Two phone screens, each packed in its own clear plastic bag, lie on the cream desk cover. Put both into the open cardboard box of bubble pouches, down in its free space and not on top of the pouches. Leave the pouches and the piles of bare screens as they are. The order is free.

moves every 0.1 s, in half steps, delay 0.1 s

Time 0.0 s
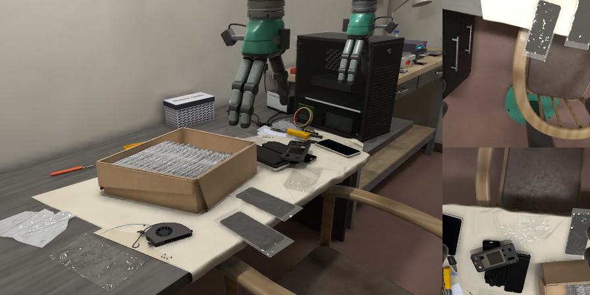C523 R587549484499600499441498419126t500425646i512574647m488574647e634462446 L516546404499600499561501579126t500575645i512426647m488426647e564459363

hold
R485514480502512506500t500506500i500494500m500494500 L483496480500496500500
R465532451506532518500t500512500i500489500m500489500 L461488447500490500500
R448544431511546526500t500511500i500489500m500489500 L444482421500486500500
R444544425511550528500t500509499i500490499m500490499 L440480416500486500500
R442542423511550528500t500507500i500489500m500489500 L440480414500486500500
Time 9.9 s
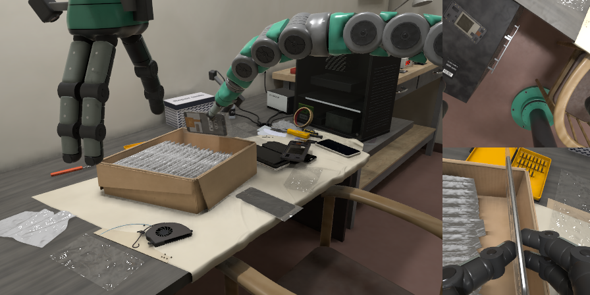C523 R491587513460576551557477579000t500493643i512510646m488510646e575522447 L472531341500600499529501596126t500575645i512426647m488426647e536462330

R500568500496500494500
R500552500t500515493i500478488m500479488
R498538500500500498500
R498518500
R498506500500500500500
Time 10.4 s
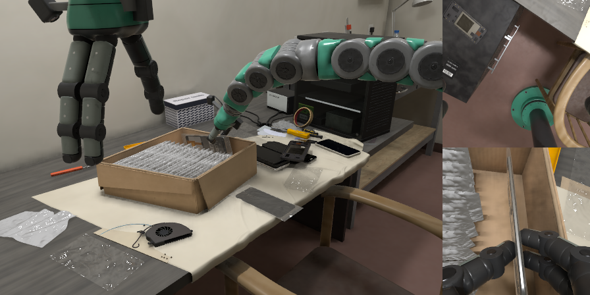C523 R491604513464580549556477579000t500493643i512510646m488510646e571534448 L472531341500600499529501596126t500575645i512426647m488426647e536462330

hold
R500498500
Rt500513494i500484491m500484492
R500502500t500504498i500494497m500494497
Rt500499500i500501500m500501500
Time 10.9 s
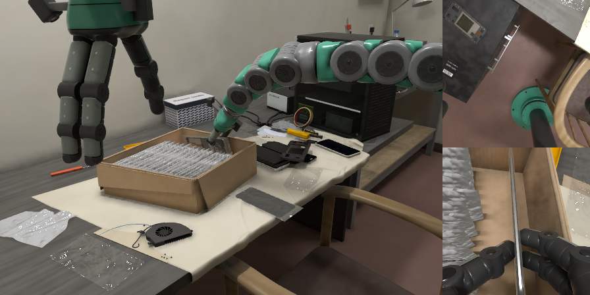C523 R490605513464580549556477579000t500492643i512510646m488509645e571534448 L472531341500600499529501596126t500575645i512426647m488426647e536462330

R500498502t500499500i500501500m500501500
R500494502t500499500i500501500m500502500
R500494502t500498500i500502500m500502500
Rt500494500i500505500m500505500
Rt500493501i500505500
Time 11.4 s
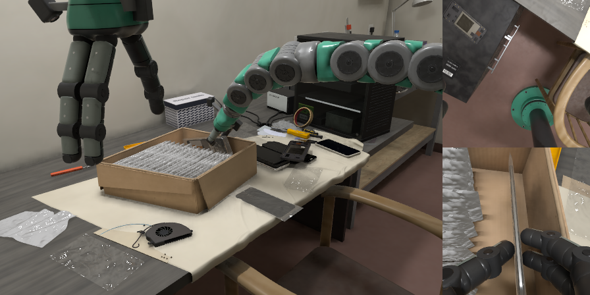C523 R490604514464580549556477579007t500489644i512513646m488513646e571534449 L472531341500600499529501596126t500575645i512426647m488426647e536462330

Rt500494501
Rt500496501i500502500m500502500
Rm500502501
hold
hold
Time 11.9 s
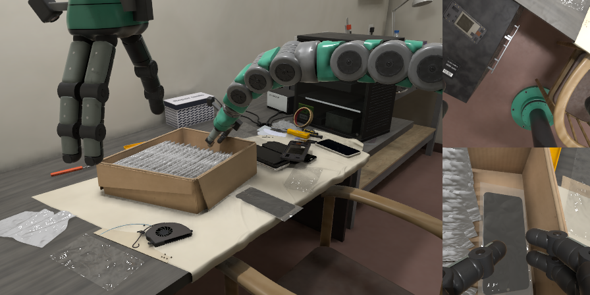C523 R490604514464580549556477579019t500482645i512517646m488517646e571534449 L472531341500600499529501596126t500575645i512426647m488426647e536462330

R510460492500500498500t500496500i500504500m500503500
R520424481t500491501i500509501m500508500
R531410459506500494500t500489501i500511501m500510500
R542436437510498486500t500492500i500508500m500508500
R546462415516496482500
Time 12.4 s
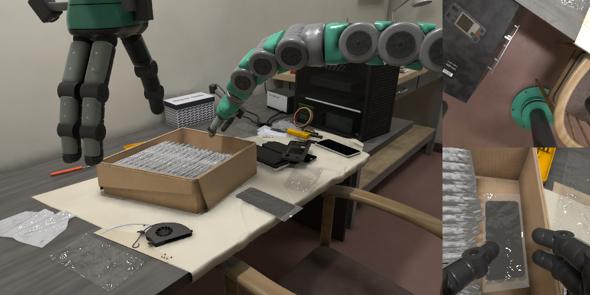C523 R494593510465579550556475579034t500474646i512525647m488524647e574522445 L472531341500600499530501596126t500575645i512426647m488426647e536462330

R550494407517496478500
R551512399517496476500
R555516401517496476500
R557520398517496476500
R555516399519496475500
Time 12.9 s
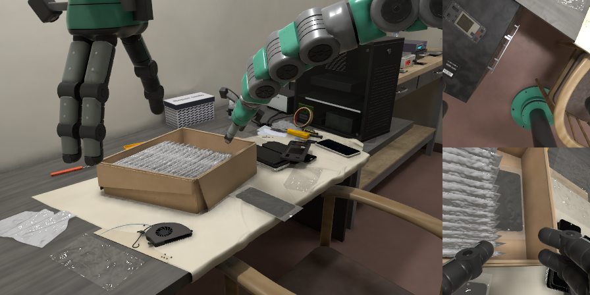C523 R507589487475575561547454576042t500470645i512529647m488529647e579508425 L472531341500600499529501596126t500575645i512426647m488426647e536462330

R555516401519496475500
R555520401517496476500
R553520401517498476500
R551522399519498475500
R551524401521498475500
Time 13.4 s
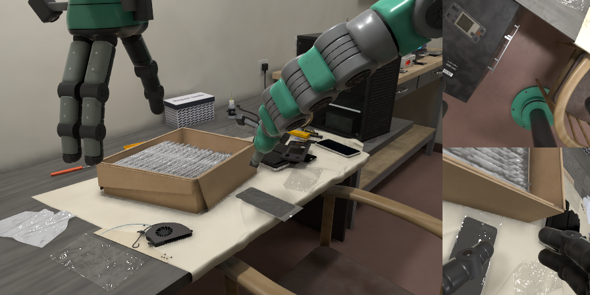C523 R521593461485567573533434568042t500470645i512529647m488529647e581507398 L472531341500600498530501596126t500575645i512426647m488426647e536462330

R552530403521496475500
R550544409523496473500
R544564419523496471500
R537586441525496471500
R525602463523496473500
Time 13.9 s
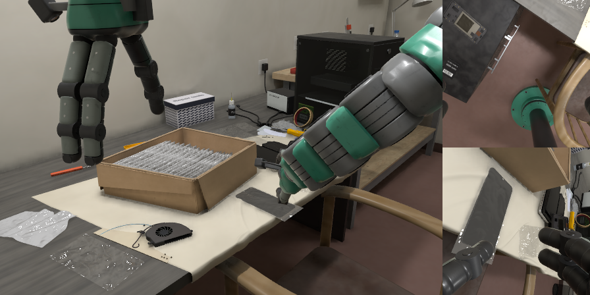C523 R534605437495552585512416552042t500470645i512529647m488529647e581524368 L472531341500600498529501596126t500575645i512426647m488426647e536462330

R512602488519496479500
R500596502514496484500
R500560508
hold
R498502500500498500500
